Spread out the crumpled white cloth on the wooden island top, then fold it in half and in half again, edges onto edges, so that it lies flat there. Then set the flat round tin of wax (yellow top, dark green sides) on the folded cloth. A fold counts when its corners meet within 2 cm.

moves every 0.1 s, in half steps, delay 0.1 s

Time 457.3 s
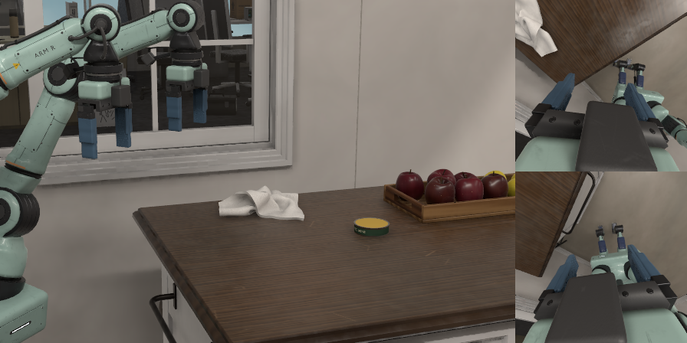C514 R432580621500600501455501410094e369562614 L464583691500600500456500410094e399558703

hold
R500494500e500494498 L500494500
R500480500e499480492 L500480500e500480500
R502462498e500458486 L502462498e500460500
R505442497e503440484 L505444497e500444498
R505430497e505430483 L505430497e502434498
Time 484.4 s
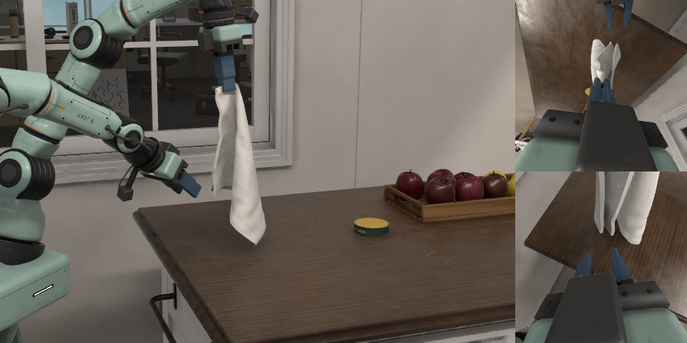C514 R466611669549564559577500437036e386546587 L486561675512599500450506586005e416539693

hold
hold
hold
hold
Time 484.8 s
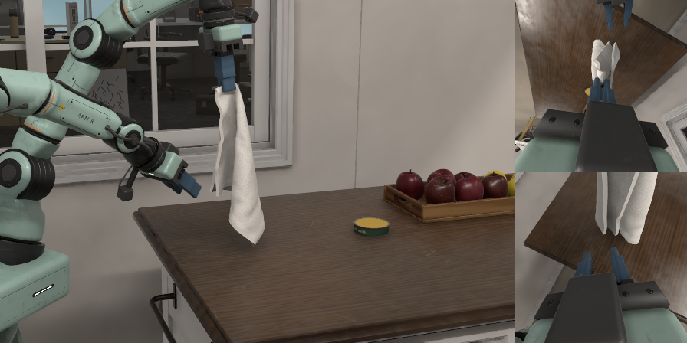C514 R466611669549564559577500437036e386546587 L486561675512599500450506586005e416539693

hold
hold
hold
hold
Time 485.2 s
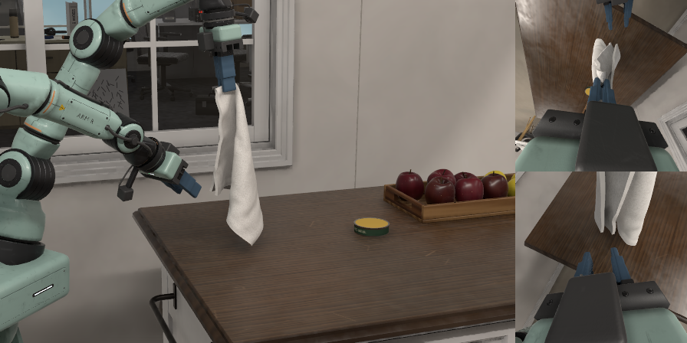C514 R466611669549564559577500437036e386546587 L486561675512599500450506586005e416539693

hold
hold
hold
hold
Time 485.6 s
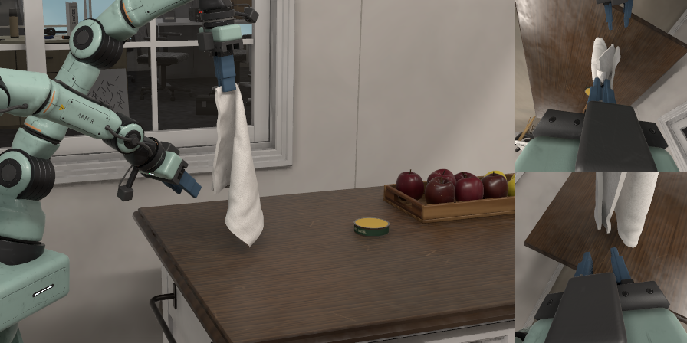C514 R466611669549564559577500437036e386546587 L486561675512599500450506586005e416539693

hold
hold
hold
hold
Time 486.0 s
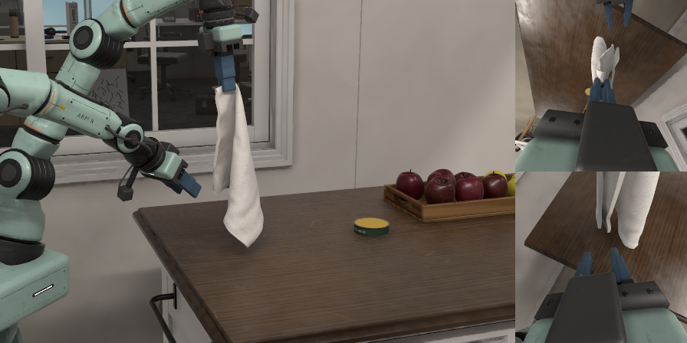C514 R466611669549564559577500437036e386546587 L486561675512599500450506586005e416539693

hold
hold
hold
hold
hold
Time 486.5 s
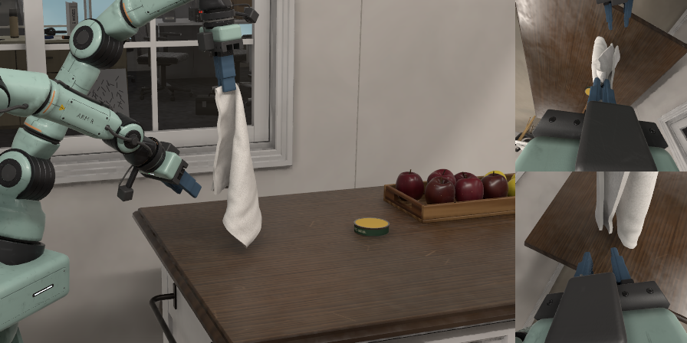C514 R466611669549564559577500437036e386546587 L486561675512599500450506586005e416539693

hold
hold
hold
hold
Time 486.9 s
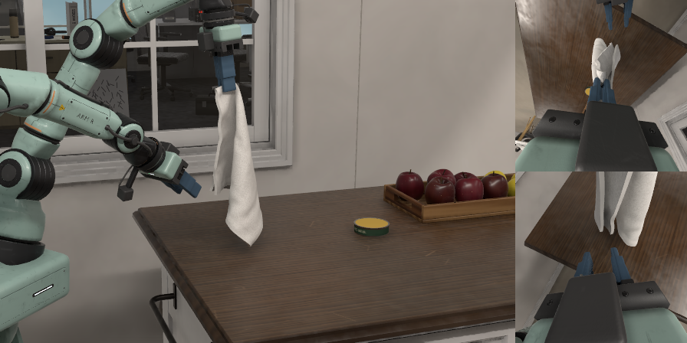C514 R466611669549564559577500437036e386546587 L486561675512599500450506586005e416539693

hold
hold
hold
hold
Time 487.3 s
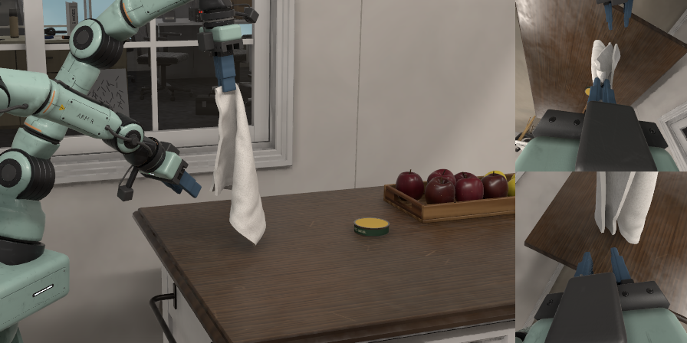C514 R466611669549564559577500437036e386546587 L486561675512599500450506586005e416539693

hold
R507502507500500500503
R513504516500500500492
R526506529
R534506536
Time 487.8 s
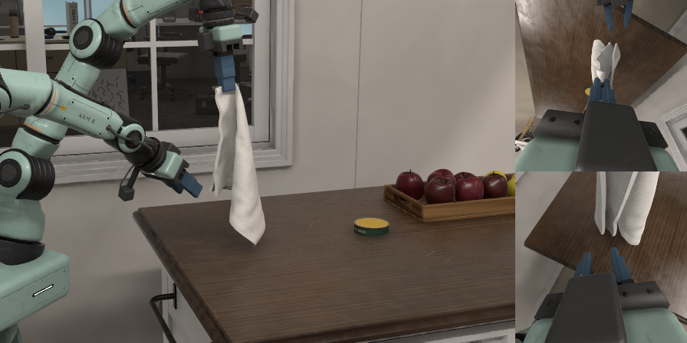C514 R467612670549564559577500437028e388547589 L486561675512599500450506586005e416539693

R537506543
R535506543
R529506542
R526504541500500498503
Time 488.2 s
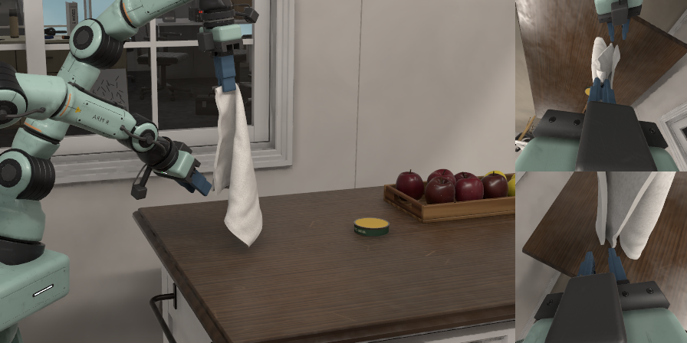C514 R473613677548565559577500437028e393551595 L486561675512599500450506586005e416539693

R522506538
R521504534500500500495
R516504527
R513502520
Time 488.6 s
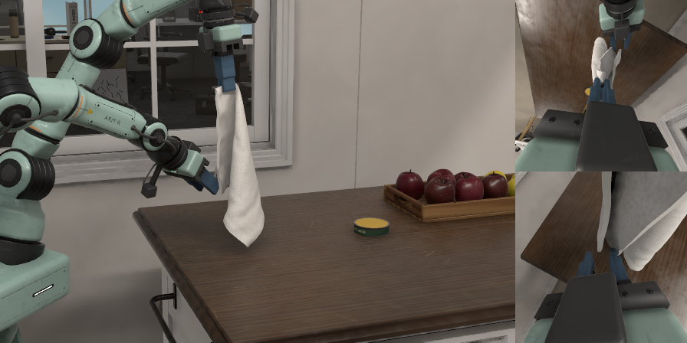C514 R477614684548564559577500437026e396553601 L486561675512599500450506586005e416539693

hold
hold
hold
R500500500500500500474
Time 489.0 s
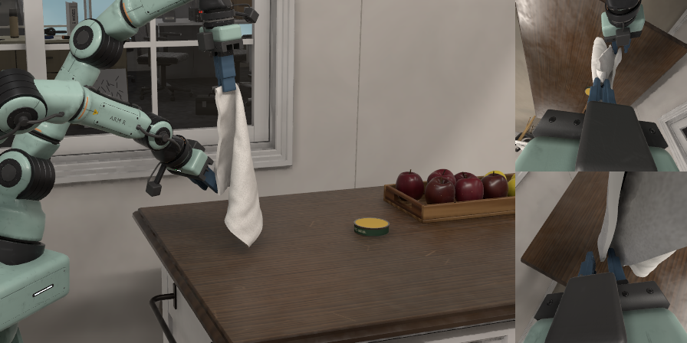C514 R478614685548564559577500437026e397554602 L486561675512599500450506586005e416539693

hold
hold
hold
hold
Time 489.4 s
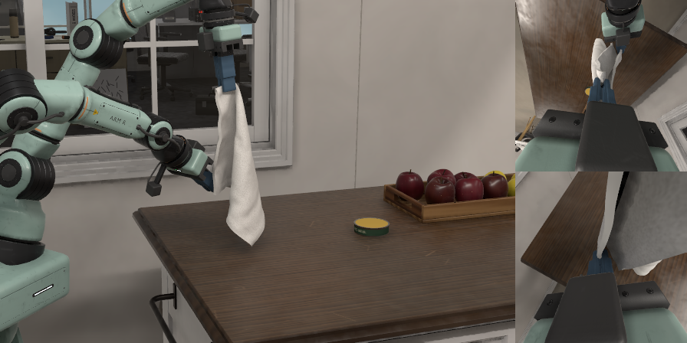C514 R478614685548564559577500437003e397554602 L486561675512599500450506586005e416539693

hold
hold
hold
hold
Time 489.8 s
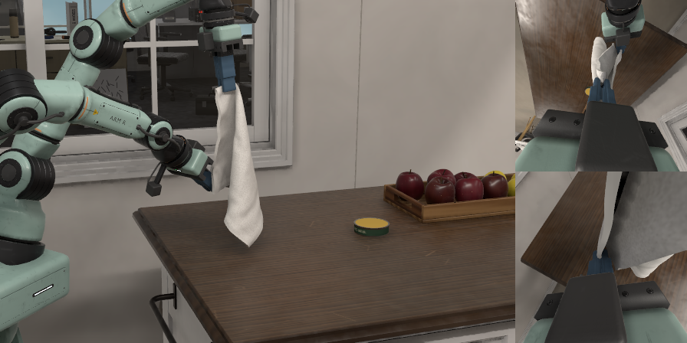C514 R478614685548564559577500437003e397554602 L486561675512599500450506586005e416539693

hold
hold
hold
hold
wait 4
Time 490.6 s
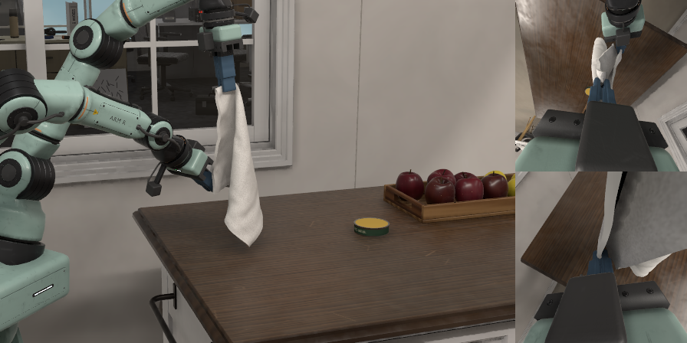C514 R478614685548564559577500437003e397554602 L486561675512599500450506586005e416539693

hold
hold
hold
hold
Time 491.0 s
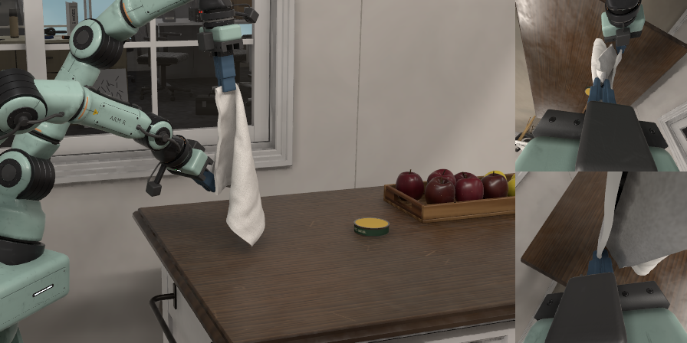C514 R478614685548564559577500437003e397554602 L486561675512599500450506586005e416539693

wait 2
R498492502 L503500509498488500500
R495484505498502502500 L505500517496472497500
R492472509495502503500 L509502530493450495500
R490466510495504507500 L511504540491432492500
R486460510494504509500 L516506549489418492500
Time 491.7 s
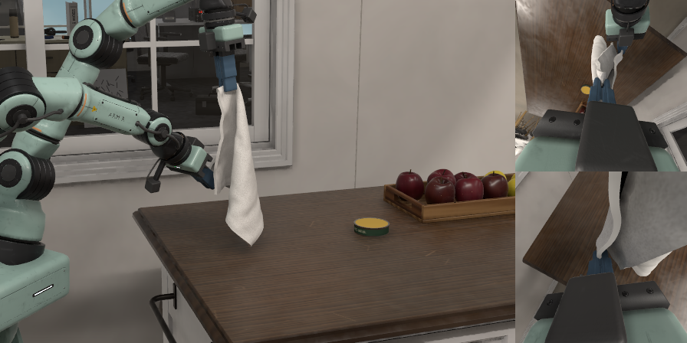C514 R477611686548566558577500436003e395552604 L487561678514599500435509576005e414538695

R483458507494506509500 L519508554489408492500
R483456507494506509500 L521508558487404492500
R480456509492506509500 L520508562487402492500
R482456511492504509500 L520510562488404490500
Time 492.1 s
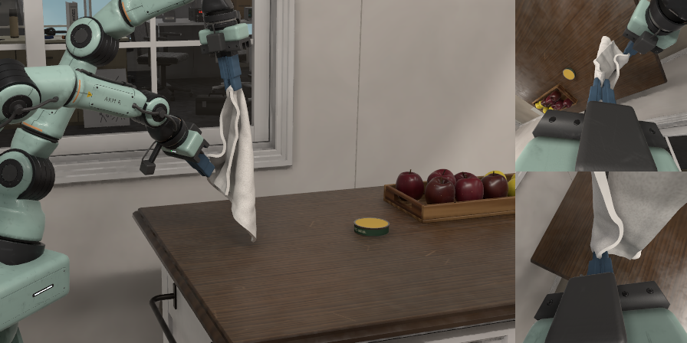C514 R474604687546570554575502434003e392549607 L490562687518598502407516533005e413538697

R482460511492504509500 L518512562486404489500
R484464511494506509500 L516516560484404489500
R484466509494506509500 L517520558482404489500
R484470511492506509500 L519524558480404486500
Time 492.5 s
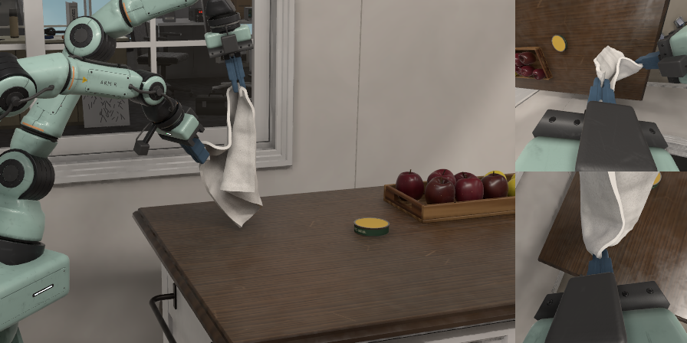C514 R471597689544575550573503431003e390547610 L493565698523597505407523472005e411537700

R482472511492506509500 L520526560480404486500
R484476511492506509500 L520526560478404484500
R484476511492506509500 L521528558478404484500
R484476511492506509500 L518528560478406484500
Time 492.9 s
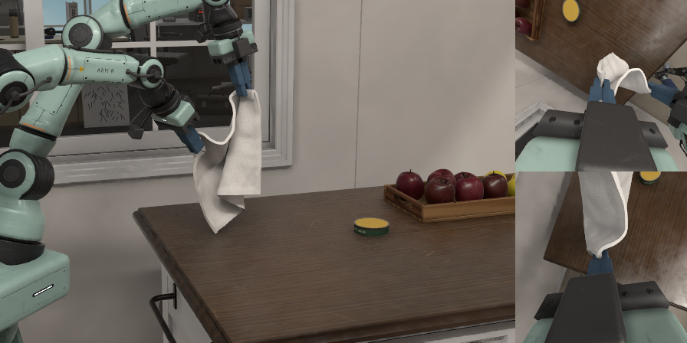C514 R469593691542579545571503429003e389546614 L496569707527596507433524430005e409537702

R482474511492506509500 L517528558476406486500
R482476511494506509500 L516528560474406483500
R482478511494508509500 L517528558472406483500
R482482513492508509500 L519530558473408481500
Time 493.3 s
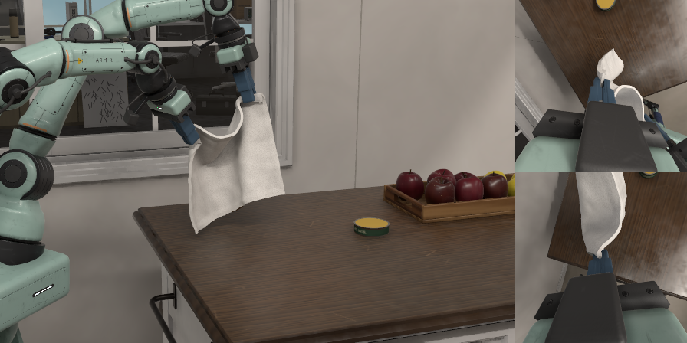C514 R465588693539583540568504426003e388546618 L499574718532594510487514402005e408537704

R480484513492506509500 L518532560471408481500
R480486513492506509500 L520534562471408481500
R480486511492506509500 L520534562471410481500
R482484511493506507500 L521532558471414481500
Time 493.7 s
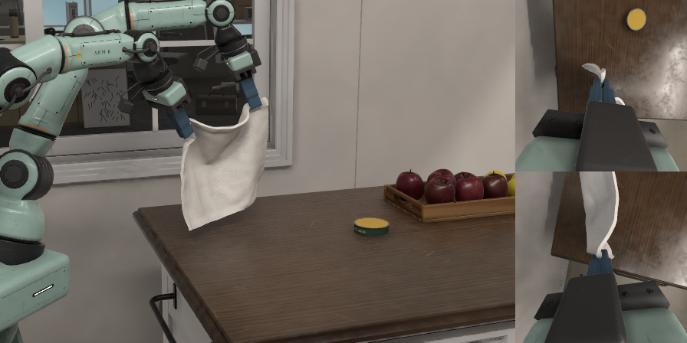C514 R463586695536586536565504424003e387547623 L502579726536593512533499406005e409538705

R485486508493506507500 L518528552473420481500
R489490506495506505500 L511522542478434486500
R491492505497504506500 L507516530484450489500
L503510519491470494500
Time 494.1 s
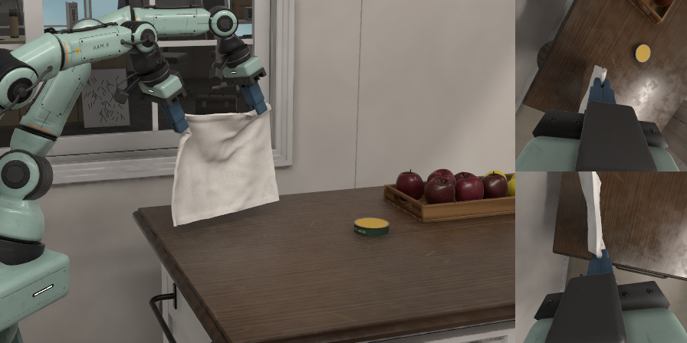C514 R460584696534589531562504422003e387548627 L505583735539591515569482430005e410538706

hold
R500500502 L502502502498494498500
hold
hold
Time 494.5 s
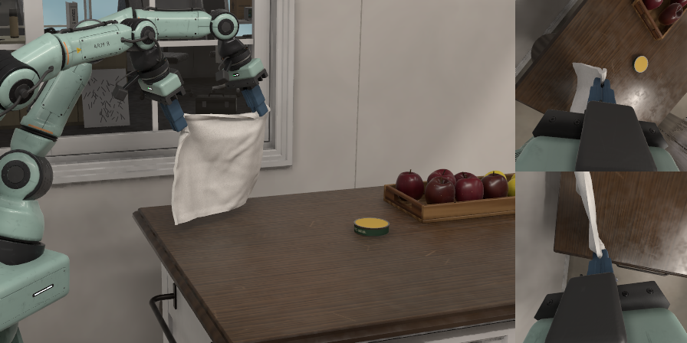C514 R460584696533589531562504422003e387549628 L505584737539591516575479437005e410538706

hold
hold
hold
hold
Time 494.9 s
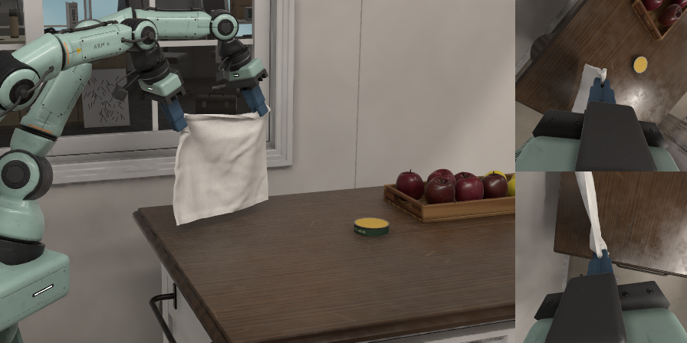C514 R460584697533589531562504422003e387549628 L505584736539591516575478437005e410538706

hold
hold
hold
hold
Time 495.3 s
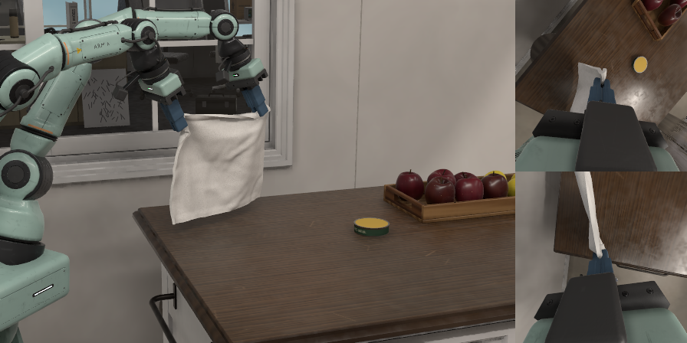C514 R460584697533589531562504422003e387549628 L505584736539591516575478437005e410538706

hold
hold
hold
hold
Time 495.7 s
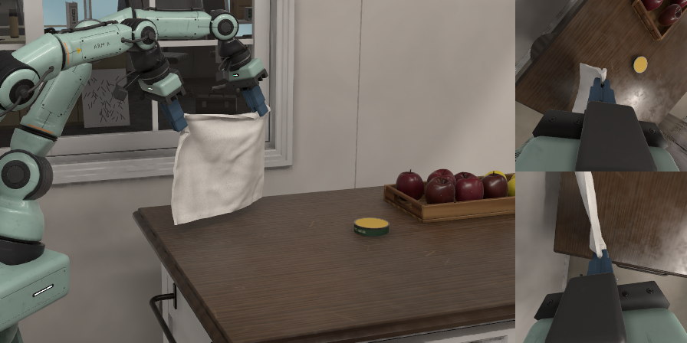C514 R460584697533589531562504422003e387549628 L505584736539591516575478437005e410538706

hold
hold
hold
hold
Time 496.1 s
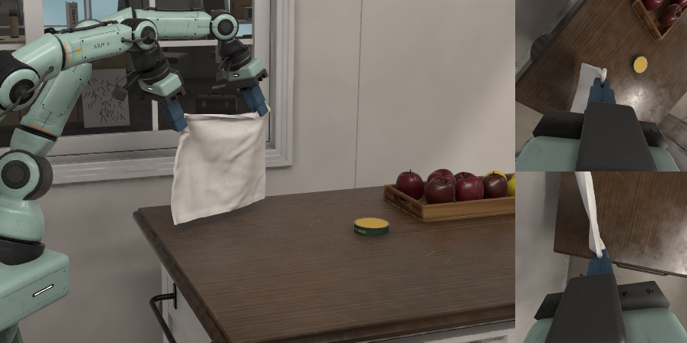C514 R460584697533589531562504422003e387549628 L505584736539591516575478437005e410538706

hold
hold
hold
hold
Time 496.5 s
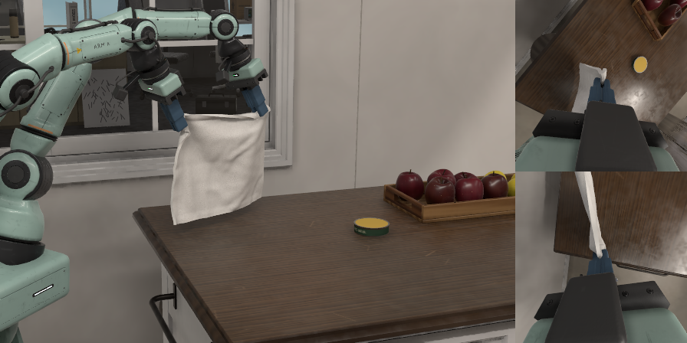C514 R460584697533589531562504422003e387549628 L505584736539591516575478437005e410538706

hold
hold
hold
hold
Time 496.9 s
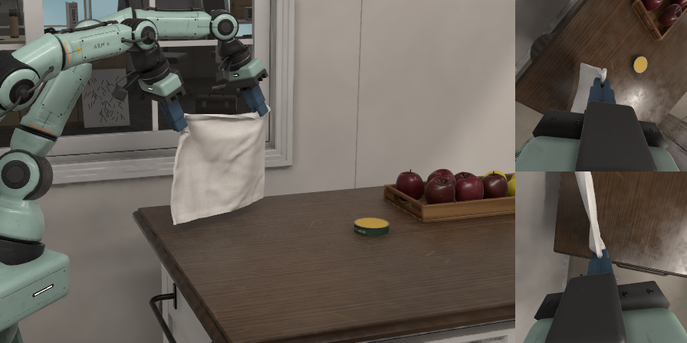C514 R460584697533589531562504422003e387549628 L505584736539591516575478437005e410538706

hold
hold
hold
hold
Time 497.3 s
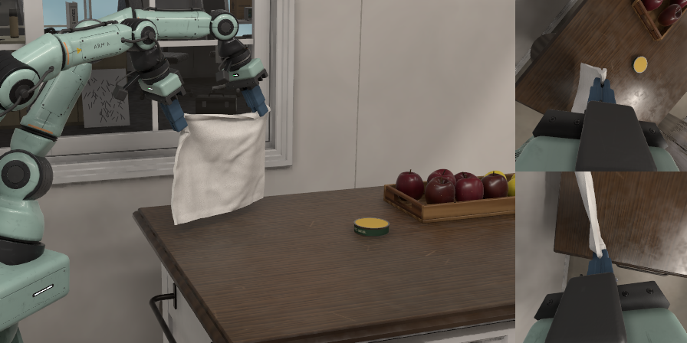C514 R460584697533589531562504422003e387549628 L505584736539591516575478437005e410538706

R500502500 L500502500
R501514494 L499516496
R504528487498502500500 L500532488
R513546470494502499500 L509550473496500499500
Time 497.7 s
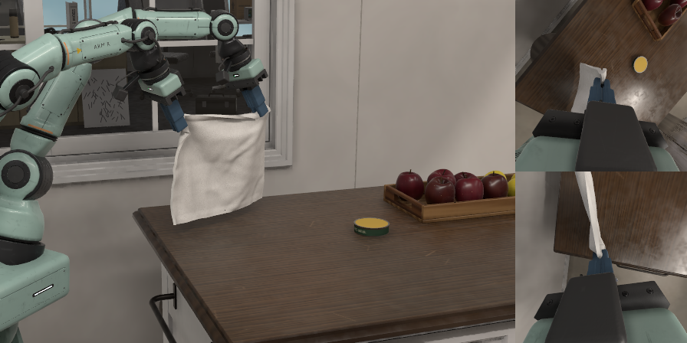C514 R460585696533589531562504422003e387548627 L505586736539591516575478437005e410538706

R526560456492502499500 L521564459
R545568441488502498500 L538572442494500499500
R558572431486504498500 L553576428494500499500
R563576428488504498500 L560584423
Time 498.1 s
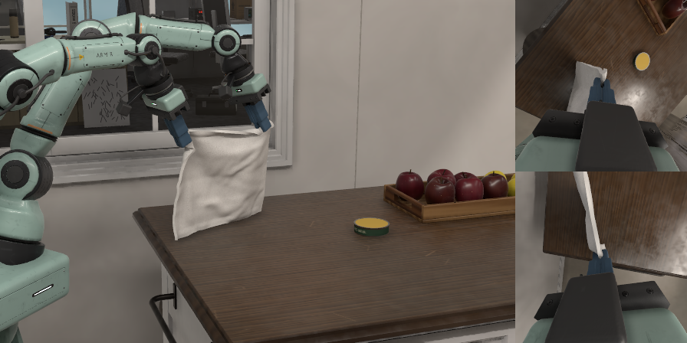C514 R465594689534590526561500421003e389549623 L509596729540591514575477438005e413540704

R559582429490502498500 L562592423498500502500
R558590431492502501500 L561598427
R556596430 L558598431499500504500
R558600433496502501500 L558596433501500504500
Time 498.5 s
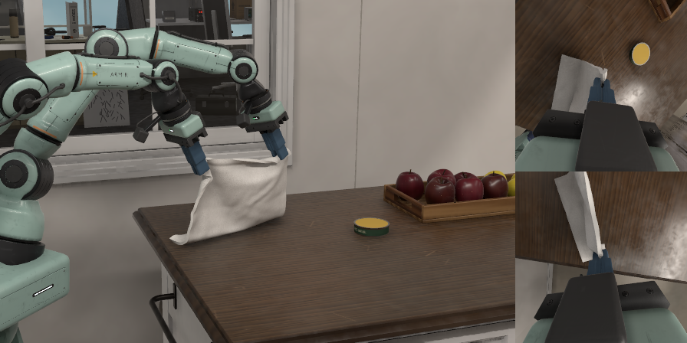C514 R475608678535591521560495420003e395554620 L519611717539591512575477438005e424546700

R558600433496500501500 L558592435
R556598432 L557590437501498504500
R554596434498500502500 L555588440
R551586438497502504500 L552582444501498504500
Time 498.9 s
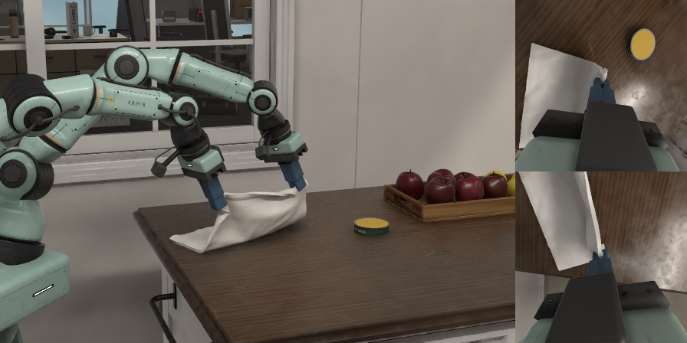C514 R484625667534592519560494420003e402561616 L529626706536592513576479438005e436555694

R549576441 L548576447504498503500
R544562447499500504500 L543564450506498503500
R541552450 L538556454508498501500
R540542456502500502500 L538546454508498501500
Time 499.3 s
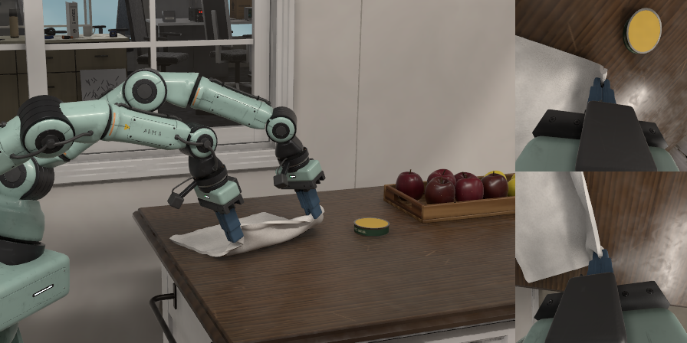C514 R492637657532593518560495420003e408571613 L537639698534593515577482438005e445566687

R537536462502500502500 L536540457508500501500
R531528471502500502500 L528532464506500501500
R524522478 L520522475504500501500
R514514488 L513512486
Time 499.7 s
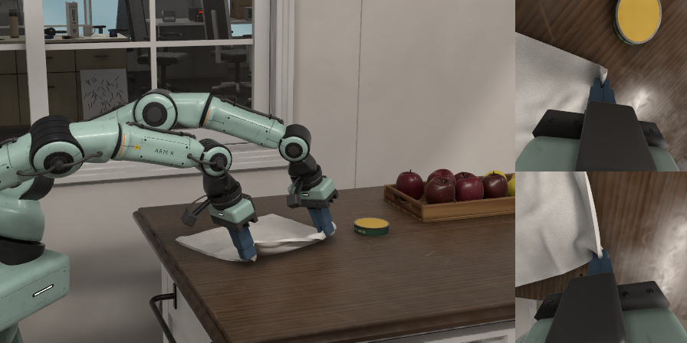C514 R498643651530593519561496420003e412579612 L542645691533592519577485438005e450576682

R507506493500500500525 L507504495502498500523
R500500498 L502498500
R496492497500500500538 L500490500502500500536
R492480497 L496478497
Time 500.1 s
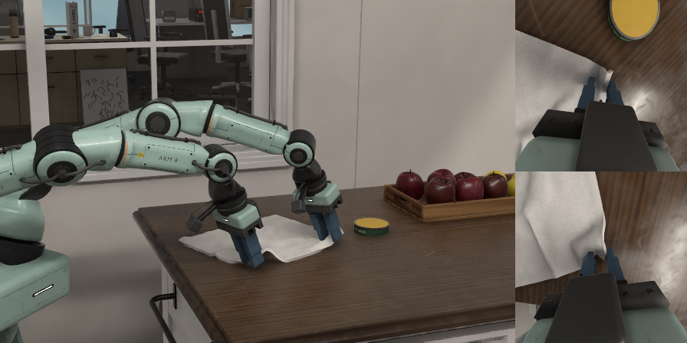C514 R500644650530593519561497421042e412580612 L544646690533592520577486438042e451577681

R493466495 L493468495500500500500
R491454492 L493454495
R491448492 L493448493
R493452495 L495452495
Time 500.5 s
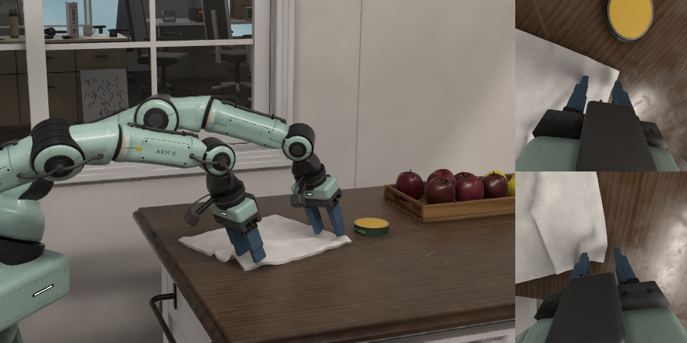C514 R498639649530593519561497420046e411575611 L543640689533592520577486438046e449574681

R496462497 L497460495
R498476498 L498476498
hold
R500496500
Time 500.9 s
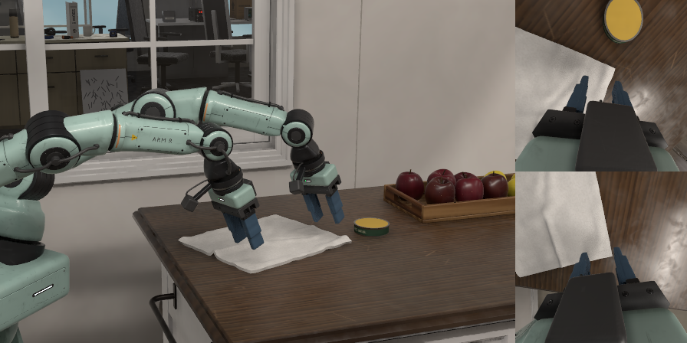C514 R498633648530593519561497421046e410573610 L542634689533592520577486438046e448572681

hold
hold
hold
R508508501502502500500 L508506499506510499500
R514516500504506499500 L514512498512522500500
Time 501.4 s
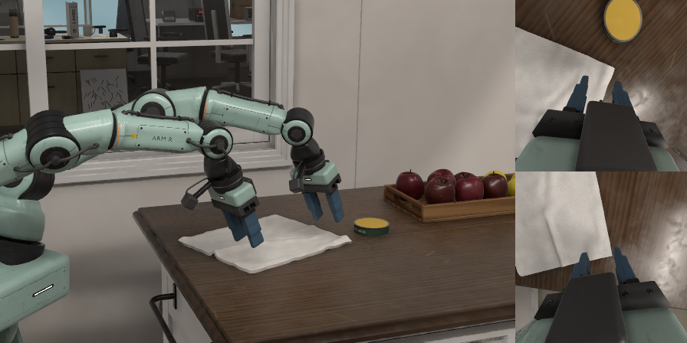C514 R498633648530593519560497420046e410574611 L542634689533592521577486437046e448573681

R524530502507510497500 L525524496520538501500
R528542505509512495500 L531536495524546500500
R527548507509512497500 L531546495522542500500
R521552506507510497500 L525550496518532499500
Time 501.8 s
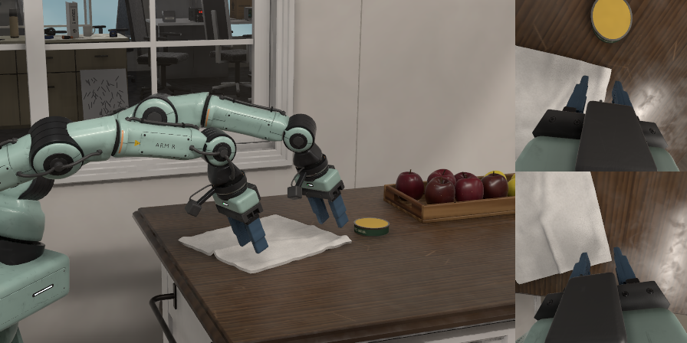C514 R501637649533592521556499417046e412579611 L546638688537590523563494422046e450577679

R513546504 L515544496510520500500
R506538503 L506536499
R502526502 L500524500502504500500
R500518502500500500460 L500516500500502500460
